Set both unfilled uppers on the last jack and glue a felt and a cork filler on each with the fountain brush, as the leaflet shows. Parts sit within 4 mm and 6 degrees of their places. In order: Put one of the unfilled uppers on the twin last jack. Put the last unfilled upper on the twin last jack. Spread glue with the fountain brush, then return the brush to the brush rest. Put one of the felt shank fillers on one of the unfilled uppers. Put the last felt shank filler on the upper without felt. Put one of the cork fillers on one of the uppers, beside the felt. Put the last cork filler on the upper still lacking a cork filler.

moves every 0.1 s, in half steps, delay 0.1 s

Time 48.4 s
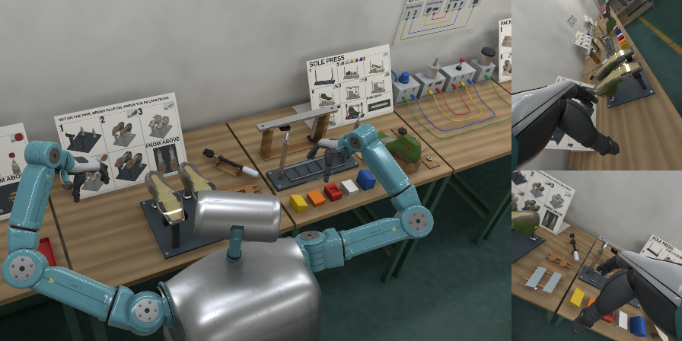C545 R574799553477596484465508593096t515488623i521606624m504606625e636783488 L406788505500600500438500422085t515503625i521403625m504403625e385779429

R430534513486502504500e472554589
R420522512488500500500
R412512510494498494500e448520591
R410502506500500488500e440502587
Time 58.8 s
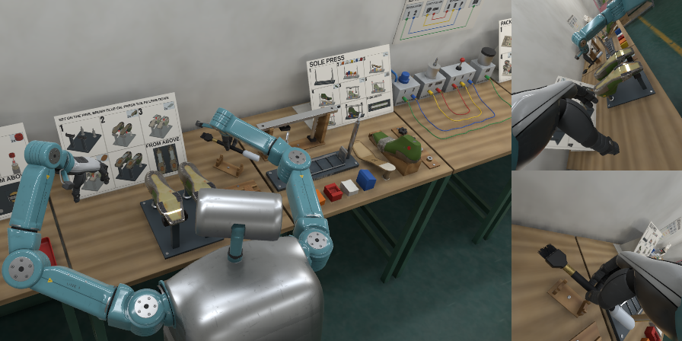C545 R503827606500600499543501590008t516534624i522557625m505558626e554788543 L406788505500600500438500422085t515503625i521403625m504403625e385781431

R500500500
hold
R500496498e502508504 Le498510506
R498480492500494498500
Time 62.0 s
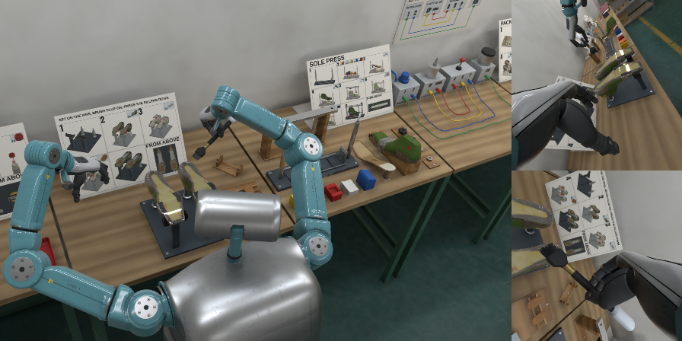C545 R492785572535592519425515565008t517534624i522557625m505558626e558769539 L406788505500600500438500422085t515503625i521403625m504403625e385782432

R493490470510472490500
R491492470512474490500
R489492472512474490500
R489492472512474492500
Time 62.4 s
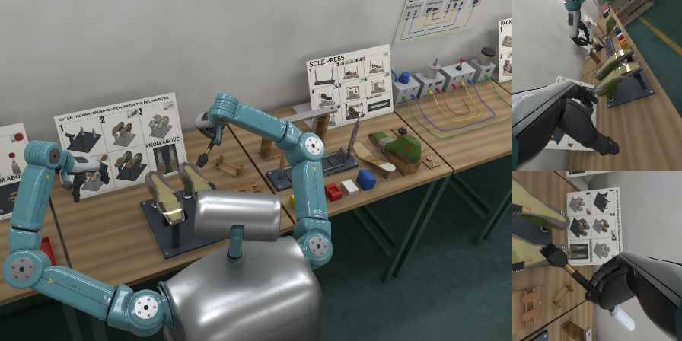C545 R491783566537586534415517549008t517534624i522557625m505558626e559768538 L406788505500600500438500422085t515503625i521403625m504403625e385782432

R491494470514474492500
R495494470514476494500e512492498
R495494470514476494500
R495496470514476494500
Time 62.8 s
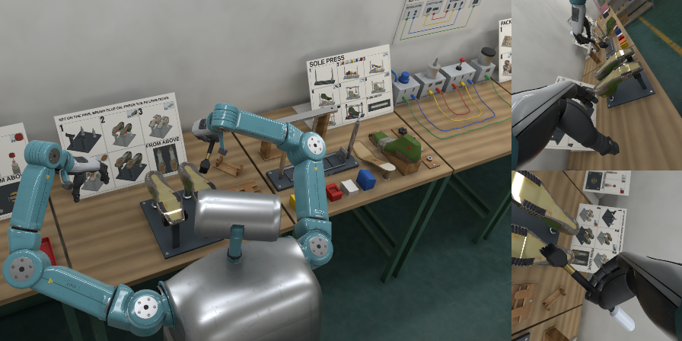C545 R489781560534580550408518534008t517534624i522557625m505558626e560767538 L406788505500600500438500422085t515503625i521403625m504403625e385782432

R493500472514478496500
R493498474514478498500i497482492m500488495
R493498474514478498500
R495500472514480498500
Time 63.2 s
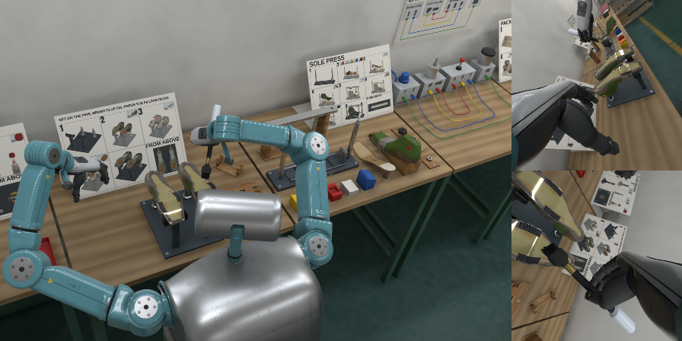C545 R487781555526573564403517519008t517534624i520558625m505557626e562766538 L406788505500600500438500422085t515503625i521403625m504403625e385782432

R495502472514482500500
R495504474514482502500
R497506474514482502500t500527488m500492496
R499506474512482502500
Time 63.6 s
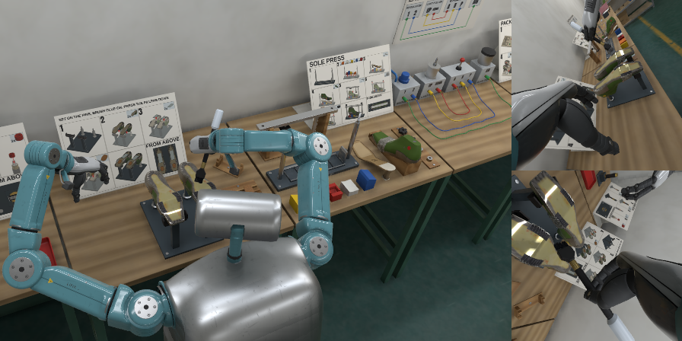C545 R486781549516565574402516508007t519534624i518558625m505555625e564767538 L406788505500600500438500422085t515503625i521403625m504403625e385782432

R498504476512482502500
R498506478512484502500t498527489
R498508480512484502500
R500508480510486502500e514502500
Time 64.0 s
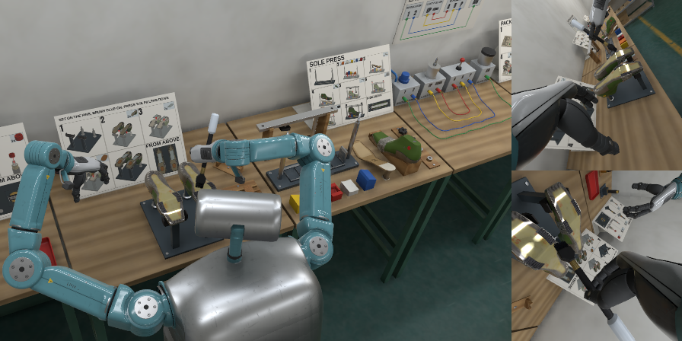C545 R485782544505558582401515496007t518534624i518558625m504555625e567768539 L406788505500600500438500422085t515503625i521403625m504403625e385782432

R500508480510486502500
R498508482510488502500
R500508482510488504500t497527488
R502508482508488502500
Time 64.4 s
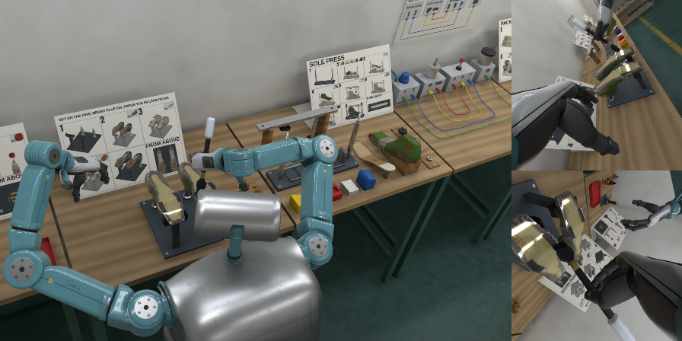C545 R484784541496551586402514487007t518534624i518558625m504555625e569769539 L406788505500600500438500422085t515503625i521403625m504403625e385782432

R500508484508488502500
R500508486508490502500
R500506488506492500500
R500504494
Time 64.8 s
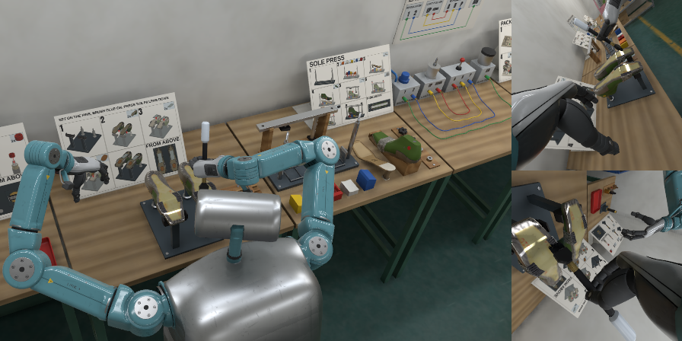C545 R484785537488545588403513480008t516534624i518558625m504556626e571771540 L406788505500600500438500422085t515503625i521403625m504403625e385782432

hold
R500500500
hold
Rt498527489i502481492
hold
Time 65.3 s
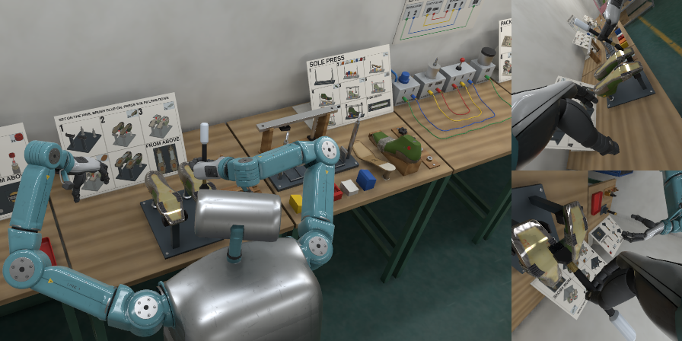C545 R484786537487545588403514479008t516534624i518558625m504556626e571771540 L406788505500600500438500422085t515503625i521403625m504403625e385782432

hold
R502504500500496498500i500483493m501489495
R502508500502492496500
R504510502502490496500
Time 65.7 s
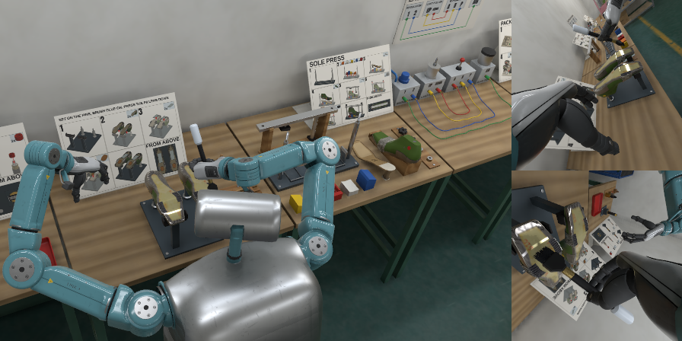C545 R484786537486545588404515477009t513534624i522556625m505558627e572772540 L406788505500600500438500422085t515503625i521403625m504403625e385782432

R504512502500490494500t502528488i498486494m500487493
R502510500500492494500
R502508500500492496500
R502508500500492496500t504527489
